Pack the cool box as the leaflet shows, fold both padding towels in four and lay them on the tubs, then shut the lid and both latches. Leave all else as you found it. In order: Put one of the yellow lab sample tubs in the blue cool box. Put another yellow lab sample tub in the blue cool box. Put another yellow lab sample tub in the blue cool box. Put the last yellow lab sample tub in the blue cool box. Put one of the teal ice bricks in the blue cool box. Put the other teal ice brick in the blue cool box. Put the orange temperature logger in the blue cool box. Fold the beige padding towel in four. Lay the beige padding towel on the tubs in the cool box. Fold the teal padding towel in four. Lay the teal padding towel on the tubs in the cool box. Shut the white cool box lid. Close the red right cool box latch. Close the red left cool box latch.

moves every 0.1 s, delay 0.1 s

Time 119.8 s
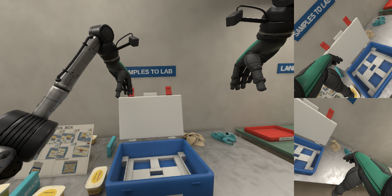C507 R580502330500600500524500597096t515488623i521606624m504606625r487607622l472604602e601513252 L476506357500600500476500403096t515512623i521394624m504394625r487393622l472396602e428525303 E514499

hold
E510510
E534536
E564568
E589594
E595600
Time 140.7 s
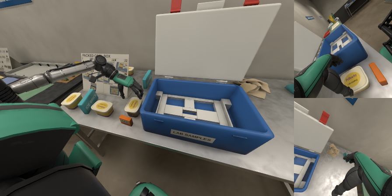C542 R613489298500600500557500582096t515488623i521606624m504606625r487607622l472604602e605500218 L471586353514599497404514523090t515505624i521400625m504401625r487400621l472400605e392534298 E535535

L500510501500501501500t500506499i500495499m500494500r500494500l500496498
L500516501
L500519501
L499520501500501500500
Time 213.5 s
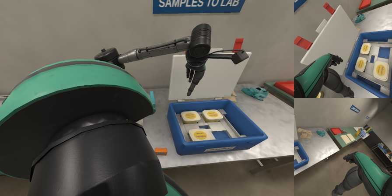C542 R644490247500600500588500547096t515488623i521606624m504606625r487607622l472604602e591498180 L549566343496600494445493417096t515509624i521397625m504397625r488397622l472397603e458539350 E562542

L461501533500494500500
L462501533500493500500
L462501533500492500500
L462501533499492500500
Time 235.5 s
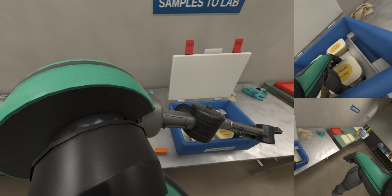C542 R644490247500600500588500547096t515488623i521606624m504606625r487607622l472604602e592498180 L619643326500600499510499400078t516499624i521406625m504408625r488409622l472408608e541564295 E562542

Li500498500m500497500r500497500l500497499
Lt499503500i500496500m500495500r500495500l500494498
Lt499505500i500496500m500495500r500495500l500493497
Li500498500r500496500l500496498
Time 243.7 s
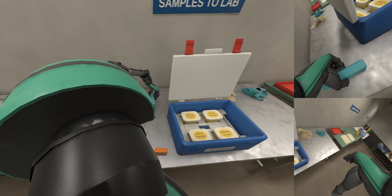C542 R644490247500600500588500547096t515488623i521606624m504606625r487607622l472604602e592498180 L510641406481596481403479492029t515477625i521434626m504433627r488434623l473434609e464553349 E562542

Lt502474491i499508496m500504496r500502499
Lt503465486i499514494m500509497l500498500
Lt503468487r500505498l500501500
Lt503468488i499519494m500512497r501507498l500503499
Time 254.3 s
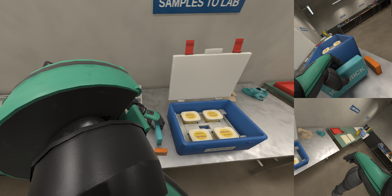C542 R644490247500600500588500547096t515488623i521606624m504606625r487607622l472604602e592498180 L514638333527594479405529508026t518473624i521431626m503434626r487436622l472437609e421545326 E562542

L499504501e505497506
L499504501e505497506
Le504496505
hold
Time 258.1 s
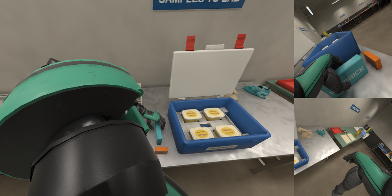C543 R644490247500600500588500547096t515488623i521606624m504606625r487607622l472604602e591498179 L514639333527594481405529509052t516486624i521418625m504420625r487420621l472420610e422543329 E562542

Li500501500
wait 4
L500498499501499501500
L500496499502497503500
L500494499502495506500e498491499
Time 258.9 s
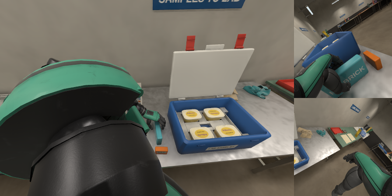C543 R644490247500600500588500547096t515488623i521606624m504606625r487607622l472604602e591498179 L514639333527595482405529509055t515488624i521418625m504419625r488418621l473416609e422542328 E562542

L501493500503493507500
L502492500504493508500
L501491499503494508500
L501492499502496508500
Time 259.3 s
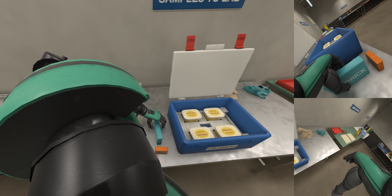C543 R644490247500600500588500547096t515488623i521606624m504606625r487607622l472604602e591498179 L514637334519597488402519501055t515488624i521418625m504419625r488418621l473416609e422536329 E562542

L501493500501498507500
L501494499500499507500
L500494500500499507500
L501494499500499507500
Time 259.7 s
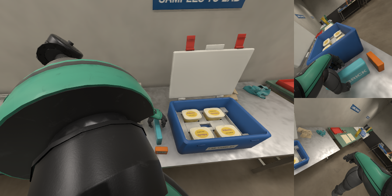C543 R644490247500600500588500547096t515488623i521606624m504606625r487607622l472604602e591498179 L513634334509599490400509497055t515488624i521418625m504419625r488418621l473416609e429526335 E562542

L502493500500499506500
L502494499499499506500
L501493501500499506500
L502494500500500505500
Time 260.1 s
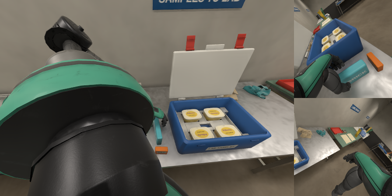C543 R644490247500600500588500547096t515488623i521606624m504606625r487607622l472604602e591498179 L514631333501599490400500495055t515488624i521418625m504419625r488418621l473416609e439516340 E562542

L502495500500500503500e519486504
L501498499e510493502
Le503498501
hold
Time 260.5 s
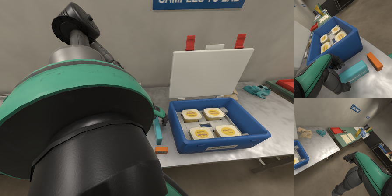C543 R644490247500600500588500547096t515488623i521606624m504606625r487607622l472604602e591498179 L514629333496599490400495495055t515488624i521418625m504419625r488418621l473416609e447510342 E562542

hold
hold
L499502500
L498505500500499500500
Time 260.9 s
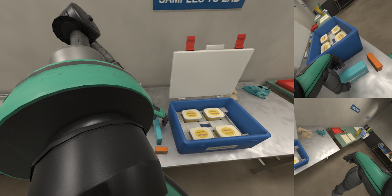C543 R644490247500600500588500547096t515488623i521606624m504606625r487607622l472604602e592498179 L514630333496599490400495495055t515488624i521418625m504419625r488418621l473416609e447510342 E562542

L498508500500498500500
L498510500500497499500
L499509500
L500507501500499499500
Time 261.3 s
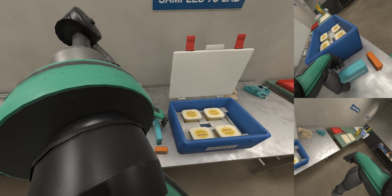C543 R644490247500600500588500547096t515488623i521606624m504606625r487607622l472604602e591498179 L513633333496599489400496493055t515488624i521418625m504419625r488418621l473416609e447513343 E562542

L500504501
hold
hold
hold
Lt500494500i500506500m500506500r500505500l500507500
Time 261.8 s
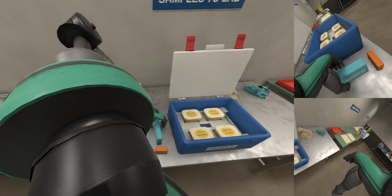C543 R644490247500600500588500547096t515488623i521606624m504606625r487607622l472604602e591498179 L514635334497599489400496492055t515488624i521418625m504419625r488418621l473416609e446515343 E562542

Lt500488500i500511500m500511500r500511500l500512500
Lt500488500i500512500m500512500r500512500l500513500
Lt500490500i501511500m500512500r500512500l500513500
Lt500491500i501505500m500503500r500512500l500511500
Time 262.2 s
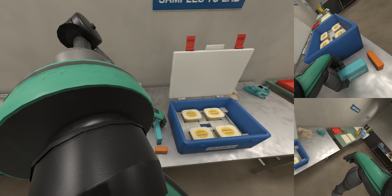C543 R644490247500600500588500547096t515488623i521606624m504606625r487607622l472604602e591498179 L514635334497599489400496492033t515477624i521429625m504429625r488429621l473429609e446515343 E562542

Lt500492500i500496500m500497500r500510500l500505500
Lt501491498i499504499m501502499r500501500l500501500
L499500500500499500500t502479493i499511497m501507498r501505498
Lt503470488i499518495m501511497r501506498
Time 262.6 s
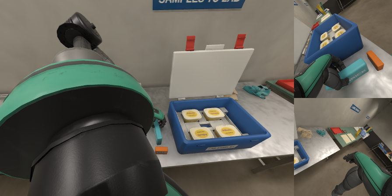C543 R644490247500600500588500547096t515488623i521606624m504606625r487607622l472604602e591498179 L513635334497599489400496492028t515474624i521431625m504431625r487433623l472435609e446515343 E562542

Lm500509497l500501500
Lt503469488i500518495m500510497l500502500
hold
Lt502470488m500510497l501503500
Lt502469488
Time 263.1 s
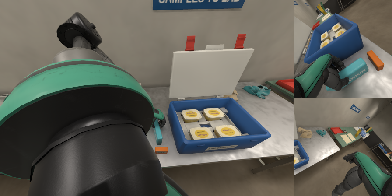C543 R644490247500600500588500547096t515488623i521606624m504606625r487607622l472604602e591498179 L513635334497599489400497491025t516473624i521433625m504433625r487434622l472436609e446515343 E562542

L500500499
hold
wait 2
L500492500
L501483501
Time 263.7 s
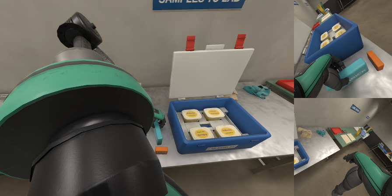C543 R644490247500600500588500547096t515488623i521606624m504606625r487607622l472604602e591498179 L513634333497599489400496491025t516473624i521433625m504433625r487435622l473437609e446515343 E562542

L502472504
L502465505500501500500
L501461506
L500460505
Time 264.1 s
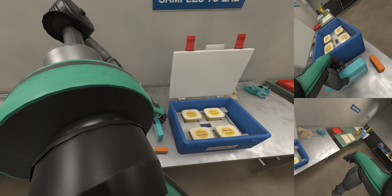C543 R644490247500600500588500547096t515488623i521606624m504606625r487607622l472604602e591498179 L514623335497599490400496492025t517473624i521433625m504434625r488435622l473437609e444507339 E562542

L502461504500500502500
L506461505500500503500
L510463506500500504500t500469488
L514465508499500503500
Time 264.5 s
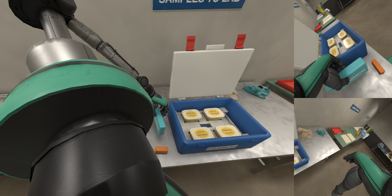C543 R644490247500600500588500547096t515488623i521606624m504606625r487607622l472604602e592498179 L515607337495599490401494492025t517473624i521433625m504434625r488435622l473437609e441496331 E562542

L519469507499500504500
L524472507499500505500e515490500
L531480505500500506500e527491507
L537489502500500507500e536495514
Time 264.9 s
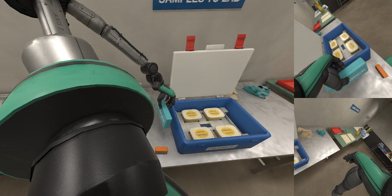C543 R644490247500600500588500547096t515488623i521606624m504606625r487607622l472604602e592498179 L523595340488599489401487492025t517473624i521433625m504434625r488435622l473437609e444489328 E562542

L539495499499500507500e540498516
L539496498499500505500e538501514
L539497497500500505500t499469488e536504513
L539498496500500505500e537506512
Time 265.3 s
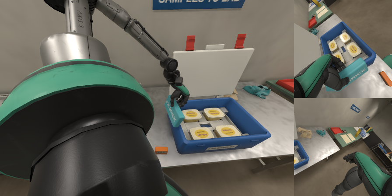C543 R644490247500600500588500547096t515488623i521606624m504606625r487607622l472604602e591498179 L539594340478597488403477493025t517473624i521433625m504434625r488435622l473437609e460488333 E562542

L539500495500500505500e537510512
L537502494500500504500e534513511
L528506495500500503500e526514510
L518509497e519511507
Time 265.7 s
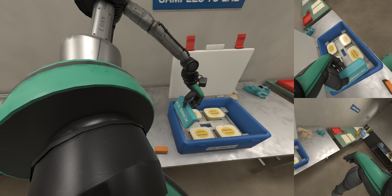C543 R644490247500600500588500547096t515488623i521606624m504606625r487607622l472604602e591498179 L554595338470595488405469493025t516473624i521433625m504434625r488435622l473437609e475492339 E562542

L508506499
hold
hold
hold
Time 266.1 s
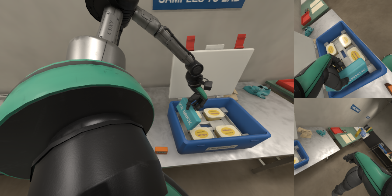C543 R644490247500600500588500547096t515488623i521606624m504606625r487607622l472604602e591498179 L557598337470595488405469493025t516473624i521433625m504434625r488435622l473437609e480495340 E562542

hold
hold
L500501499499501500500
L498503499498503500500t498469488i499518494l500501500
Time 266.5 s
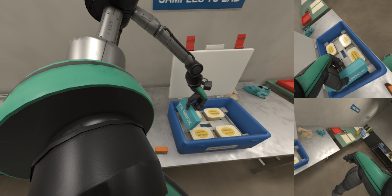C543 R644490247500600500588500547096t515488623i521606624m504606625r487607622l472604602e591498179 L557598338470595488405469493025t516473624i521433625m504434625r488435622l473437609e480495340 E562542

L497507499497506500500
L496510499497507500500
L497513499
L497516499499501500500
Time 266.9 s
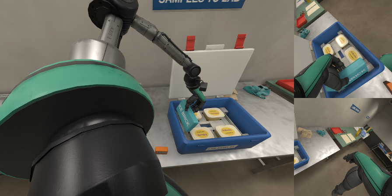C543 R644490247500600500588500547096t515488623i521606624m504606625r487607622l472604602e591498179 L556601337469594486405469501025t516473624i520433625m504434625r487435622l472437610e479500343 E562542

L498517499
L498516500
L499516500
L499516500
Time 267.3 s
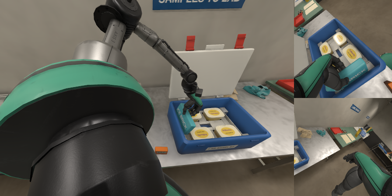C543 R644490247500600500588500547096t515488623i521606624m504606625r487607622l472604602e591498179 L555609337469594486405469502025t516473624i520433625m504434625r487435622l472437610e481503345 E562542

L499516500
L499515499
L499513498
L498509498
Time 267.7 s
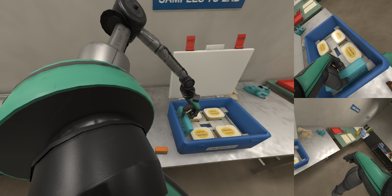C543 R644490247500600500588500547096t515488623i521606624m504606625r487607622l472604602e591498179 L555616337469594486405469502025t516473624i520433625m504434625r487435622l472437610e484506346 E562542

L499503499500500499500
hold
hold
hold
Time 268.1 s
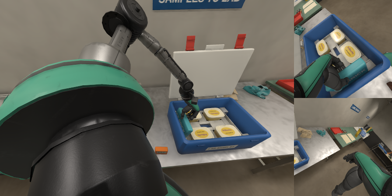C543 R644490247500600500588500547096t515488623i521606624m504606625r487607622l472604602e591498179 L554618337470594486405470502025t516473624i520433625m504434625r487435622l472437610e485507346 E562542

L500499500
hold
L499500501e502499499
L498500502
L498502503
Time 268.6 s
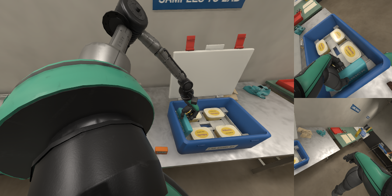C543 R644490247500600500588500547096t515488623i521606624m504606625r487607622l472604602e591498179 L554618337470594486405470502025t516473624i520433625m504434625r487435622l472437610e485507346 E562542

L498503502
L498504500
L499504499
L500504499t499470488m501510496r500504499l499501499
